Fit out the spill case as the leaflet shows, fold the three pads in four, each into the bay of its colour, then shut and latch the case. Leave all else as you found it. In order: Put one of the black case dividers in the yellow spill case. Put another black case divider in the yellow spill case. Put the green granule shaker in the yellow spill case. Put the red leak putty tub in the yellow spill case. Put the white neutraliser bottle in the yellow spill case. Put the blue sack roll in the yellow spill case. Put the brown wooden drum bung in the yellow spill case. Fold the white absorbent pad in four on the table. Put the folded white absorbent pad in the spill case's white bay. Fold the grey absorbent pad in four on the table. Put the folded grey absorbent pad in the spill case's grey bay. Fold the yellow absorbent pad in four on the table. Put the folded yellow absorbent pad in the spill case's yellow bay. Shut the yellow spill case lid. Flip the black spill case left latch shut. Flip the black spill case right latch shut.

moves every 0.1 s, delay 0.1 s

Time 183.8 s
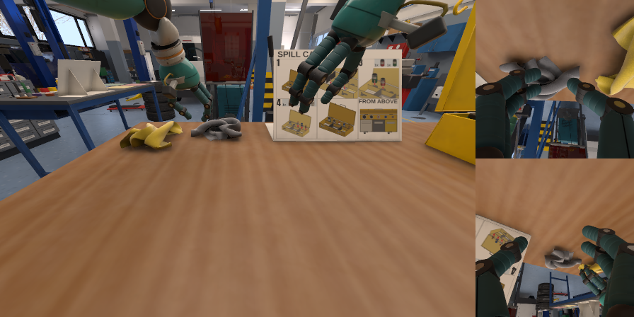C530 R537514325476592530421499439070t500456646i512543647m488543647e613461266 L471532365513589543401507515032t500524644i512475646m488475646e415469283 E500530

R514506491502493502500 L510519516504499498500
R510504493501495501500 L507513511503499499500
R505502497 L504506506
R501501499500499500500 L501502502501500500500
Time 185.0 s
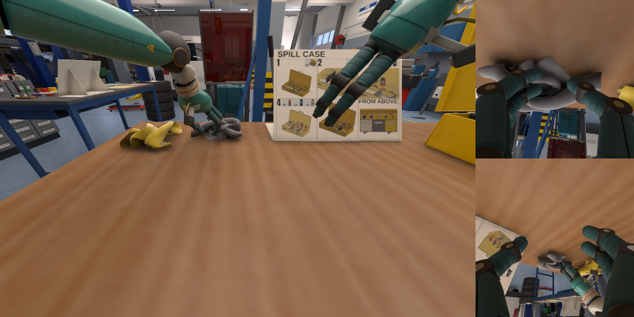C530 R543516320470591530429500429070t500456646i512543647m488543647e621463258 L475546375514586548401509514031t500524645i512476646m488476646e427479285 E500530

L500507503t500501501i500499501m500499501
L501506501
L500504501
L500505501
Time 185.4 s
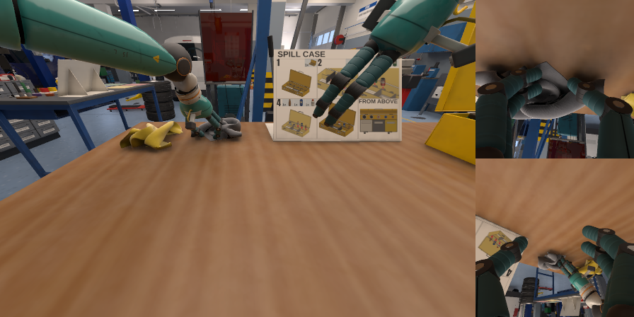C530 R543516320470591530429500429070t500456646i512543647m488543647e621462258 L475550377515586549401509514032t500525645i512476647m488476647e429482285 E500530

L500505500500500500500
L499504500
hold
Li500498501
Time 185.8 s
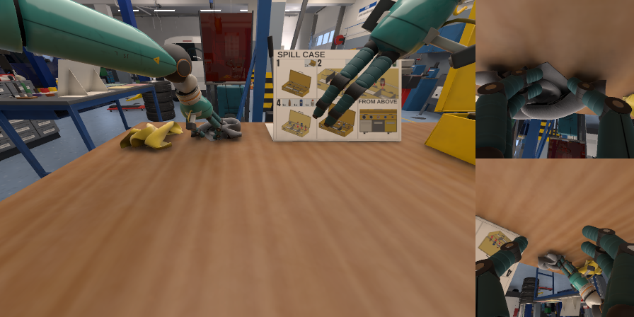C530 R543517320470591530429500429070t500456646i512543647m488543647e621463259 L476550377515586549401510514031t500525646i512477646m488476647e429482286 E500530

Lt500496500i500503501m500505500
Lt500495500i500504501
Lt500495500m500506500
Lt500495500i500505500m500506500
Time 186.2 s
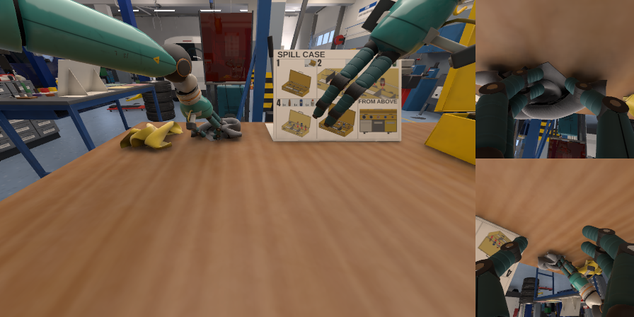C530 R543517320470591530429500429070t500456646i512543647m488543647e621463259 L476550377516586549402510514025t500521646i512478647m488480647e429482286 E500530

Lt500495500i500505500m500506500
Lt500495500i500505500m500506500
Lt500495500i500505500m500506500
L497505501t500495500i500506500m500506500
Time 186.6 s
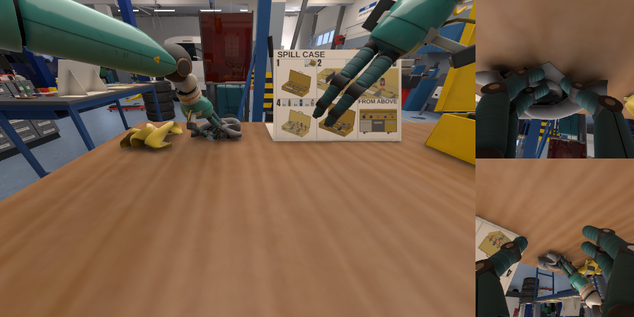C530 R543517320470591530429500429070t500456646i512543647m488543647e621463259 L476550377516586549402510514015t500515646i512479647m488486647e429482286 E500530

Lt500495500m500506500
Lt500495500i500506500m500506500
Lt500495500i500506500m500506500
Lt500495500i500507499m500507499
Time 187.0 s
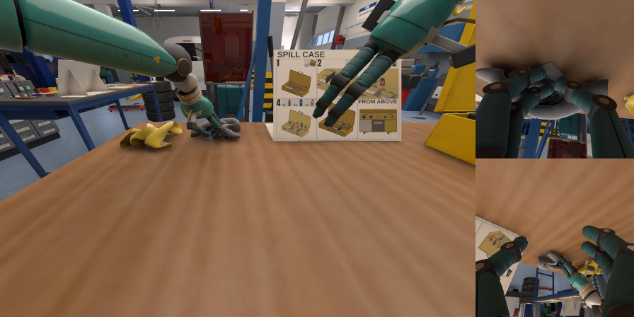C530 R543517320470591530429500429070t500456646i512543647m488543647e621463259 L476550377516586549402510514005t500509646i512481647m488493647e429482286 E500530

Lt500495500i500507499m500506499
Lt500495500i500507499
hold
Lt500496499m500504499
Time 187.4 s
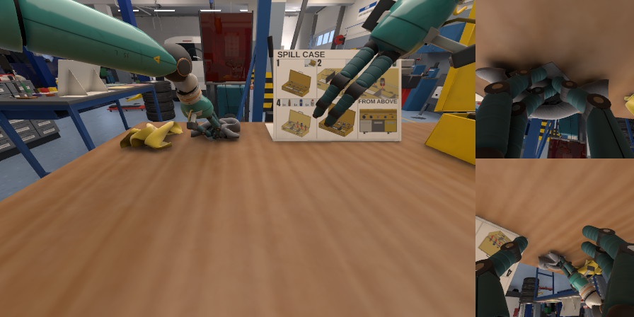C530 R543517320470591530429500429070t500456646i512543647m488543647e621463259 L476549377516586549402510514000t500505646i512482647m488496648e429482286 E500530

Li500507499
Lt500496498i500503499m500504498
Lt500493497i500506498m500507497
Lt500490495i500508497m500509495
Lm500509496
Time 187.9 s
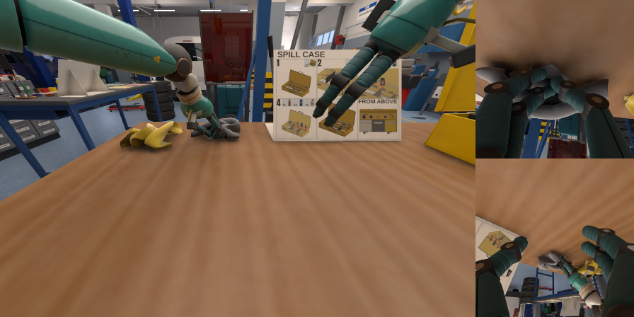C530 R543517320470591530429500429070t500456646i512543647m488543647e621463259 L476550377516586549402510514000t500503646i512483647m488496648e429482286 E500530

Lt500492496
hold
hold
L498502499t500489494i500507498m500513494
L498499498t500483490i500512496m500517491
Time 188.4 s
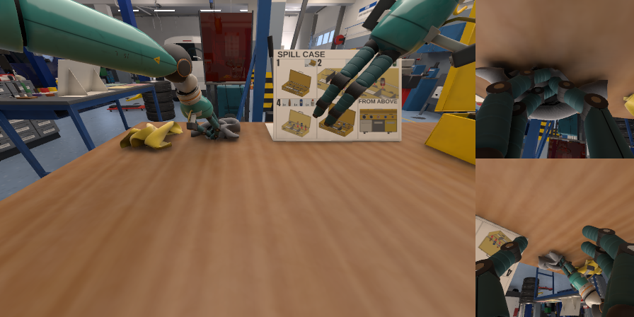C530 R543516320470591530429500429070t500456646i512543647m488543647e621462259 L476550377515586549401510514000t500501645i512487645m488496648e429482286 E500530

L499494498t500483490m500518491
L500490498
L501489496
L501490496
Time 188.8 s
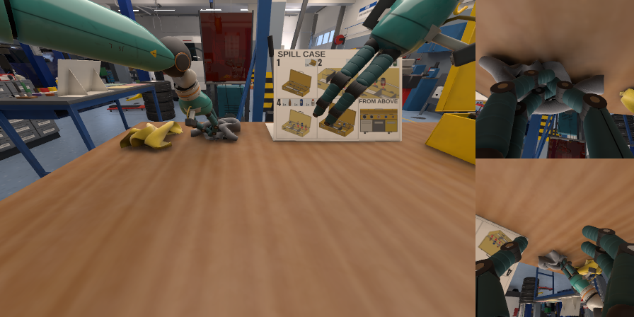C530 R543516320470591530429500429070t500456646i512543647m488543647e621462258 L475547376515586549401509514000t500499644i512492644m488497647e427480285 E500530

L500491497
L500492497t500494496i500502500m500509495
L501494498
L501496498t500494495i500503499
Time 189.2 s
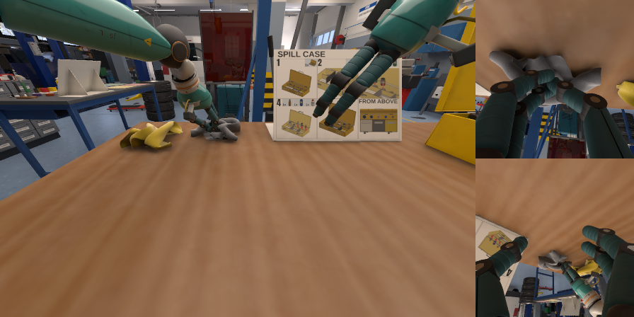C530 R543516320470591530429500429070t500456646i512543647m488543647e621462258 L476542374515586549401509514000t500499644i512491644m488497647e425478285 E500530

Lt500490493i500506497m500512493
Lt500487491i500508496m500514492
Lt500487492i500507497
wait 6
L499501500
L497501499 B500500498
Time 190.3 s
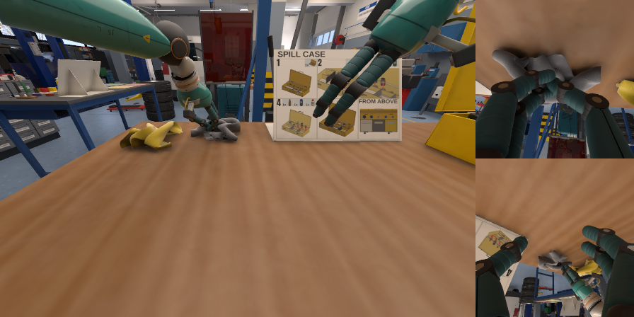C530 R543516320470591530429500429070t500456646i512543647m488543647e621462258 L476542374515586549401509514000t500499643i512493643m488498646e424477285 E500530

L495501499500499500500 B500500496
L493500499500498500500 B500500493
L489500498500498500500 B500500491
L486500498500498500500 B500500489
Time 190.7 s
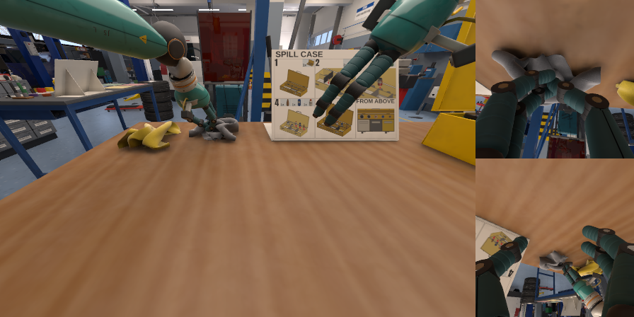C530 R543516320470591530429500429070t500456646i512543647m488543647e621462258 L474542374514586549401509512000t500499643i512493643m488498646e423477285 E500530

L484501497500498500500 B500500488
L483501497500497500500 B500500486
L481500496500496500500e486494496 B500500484
L479500495500496500500 B500500482
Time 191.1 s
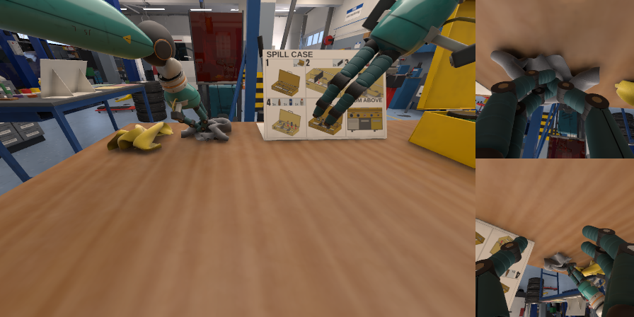C530 R543516320470591530429500429070t500456646i512543647m488543647e621462258 L467542373512586550401509509000t500499643i512493643m488498646e417476284 E500530

L478499495500497500500 B500500481
L476501494499496500500 B500500480
L474500494500495500500 B500500479
L474501493500496500500 B500500478
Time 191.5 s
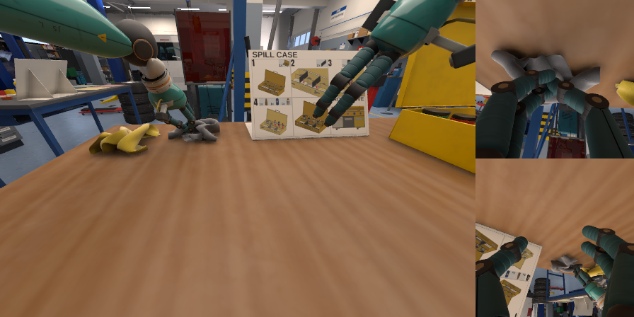C530 R543517320470591530429500429070t500456646i512543647m488543647e621463258 L457542370509586550400509503000t500499643i512493643m488498646e410474281 E500530

L474501492500496500500 B500500477
L473500491500495500500 B500500477
L473500491500495500500 B500500477
L473500490499495500500 B500500477
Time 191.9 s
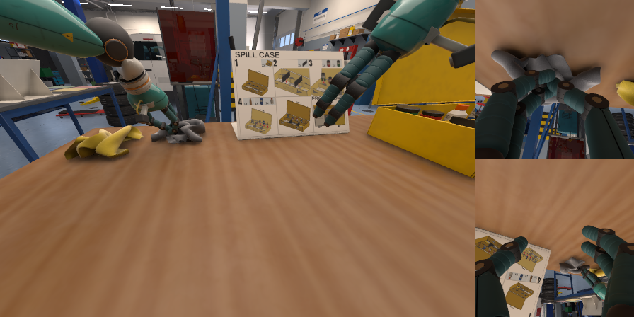C530 R543517320470591530429500429070t500456646i512543647m488543647e621463257 L447542367506586551400509497000t500499643i512493643m488498646e401473278 E500530

L474500490499496500500 B500500477
L474500490500496500500 B500500477
L475500490500496500500e484493489 B500500478
L477500490500496500500 B500500479
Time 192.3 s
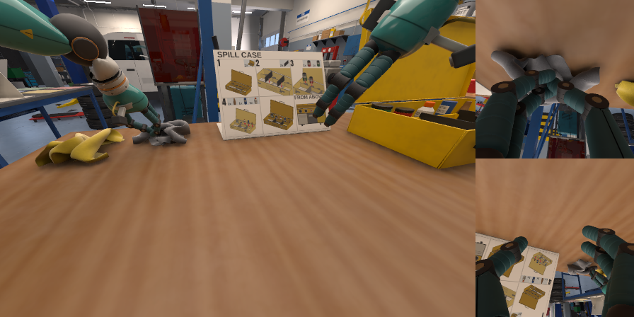C530 R543517320470591530429500429070t500456646i512543647m488543647e621463258 L433542362502586551401509489000t500499643i512493643m488498646e393472272 E500530

L478500490500496500500 B500500480
L479500490500496500500 B500500481
L480500490500496500500 B500500482
L482501491500496500500 B500500483
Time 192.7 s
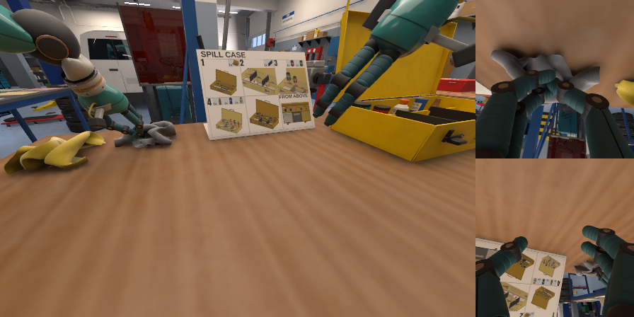C530 R543516320470591530429500429070t500456646i512543647m488543647e621462258 L423542358499586551402509483000t500499643i512493643m488498646e386469267 E500530

L485500492500497500500 B500500485
L487500493499498500500 B500500488
L488500494499498500500 B500500490
L490501495500498500500 B500500491
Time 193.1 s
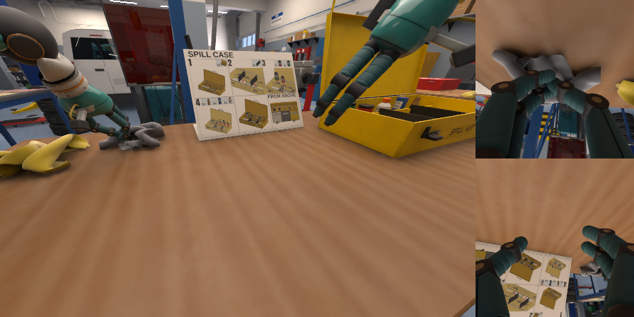C530 R543516320470591530429500429070t500456646i512543647m488543647e621462258 L416542354497586551403509478000t500499643i512493643m488498646e382469262 E500530

L493501496 B500500493
L496500497500499500500 B500500495
L498499498
hold
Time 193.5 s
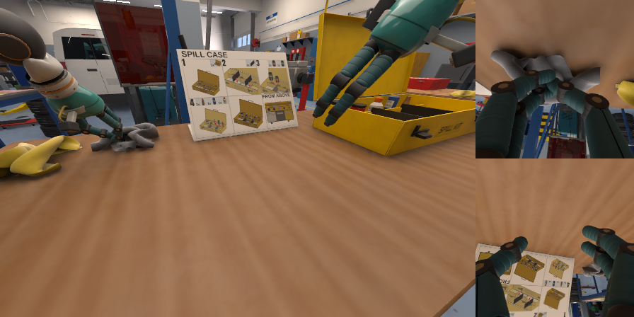C530 R543516320470591530429500429070t500456646i512543647m488543647e621462258 L413542352496586551403509476000t500499643i512493643m488498646e380468260 E500530

hold
hold
L499501501497501500500t500492494i500504498m500509494
L499501502493502500500t500507500i500494501m500495499
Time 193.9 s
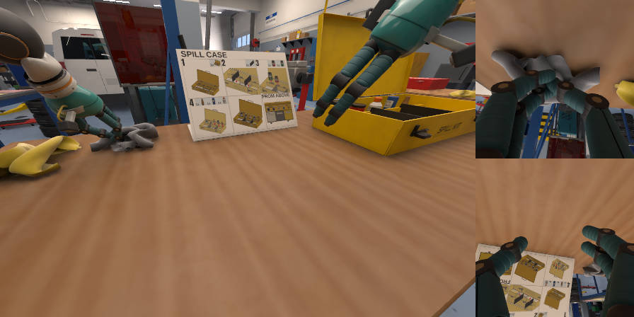C530 R543516320470591530429500429070t500456646i512543647m488543647e621462258 L412542352496586551403509476000t500499643i512493643m488498646e380468260 E500530

L500502503490504500500t500520502i500482503m500484500
L499503503488505500500t500525503i500479503m500477501
L499503503486505501500t500524503m500478502
L500501503486505501500m500486501
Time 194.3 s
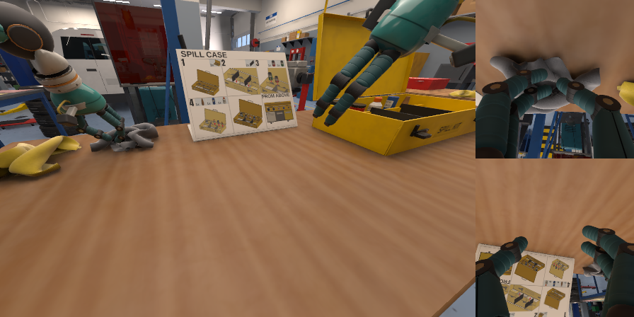C530 R543516320470591530429500429070t500456646i512543647m488543647e621462258 L412543353498592538402506480016t500516644i512479646m488485646e384469264 E500530

L500501503486505500500
L499502503486504500500
L499502503488504500500
L500502502489504501500
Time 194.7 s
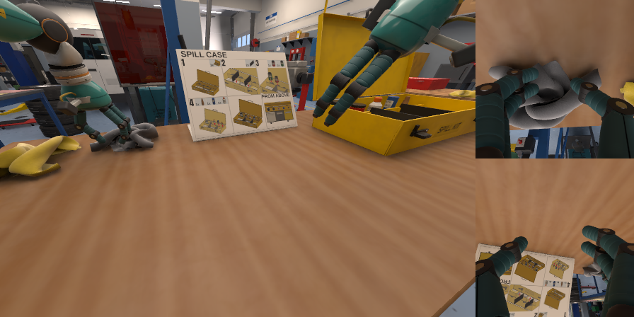C530 R543516320470591530429500429070t500456646i512543647m488543647e621462258 L412544353499598520401502486041t500529646i512472646m488472647e393471272 E500530

L499502502491503501500
L499501502494502500500
hold
hold
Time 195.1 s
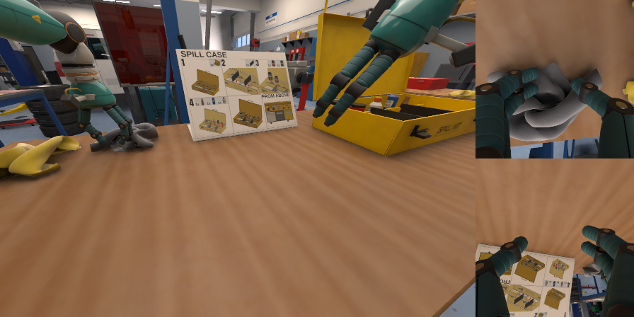C530 R543516320470591530429500429070t500456646i512543647m488543647e621462258 L411545354500600505400500491041t500530646i512471646m488471647e403473278 E500530

hold
hold
L500505500t500499500i500501500m500501500
L499509500
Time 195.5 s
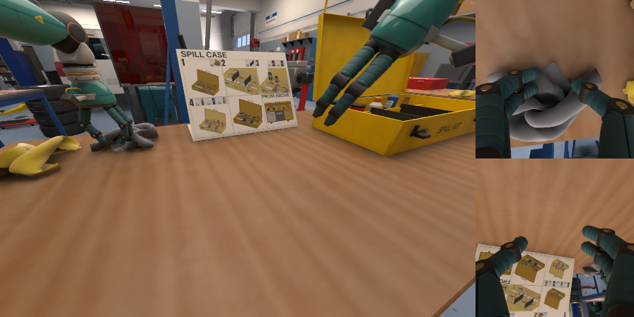C530 R543516320470591530429500429070t500456646i512543647m488543647e621462258 L411545354500600504400500491041t500530646i512471646m488471647e404473278 E500530

L498512500
L499513500
L499512500
L499509501499500501500
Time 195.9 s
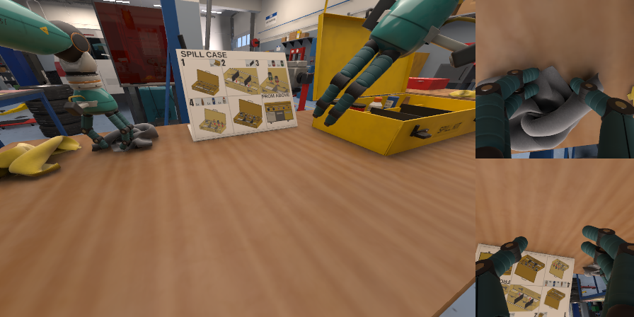C530 R543516320470591530429500429070t500456646i512543647m488543647e621462258 L411550354500600504400500491040t500529646i512472646m488472647e405476279 E500530

L499507500499500501500
Li500499501
hold
L498506500
